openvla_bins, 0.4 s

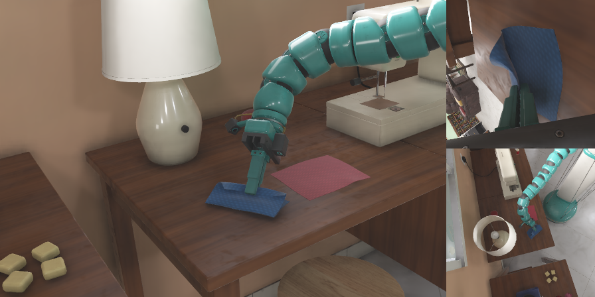R 55 77 934, -24 92 -30, 35 38 86, 2. Camera 1234, -7 -92 -40

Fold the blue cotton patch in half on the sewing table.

128 127 128 128 128 128 57
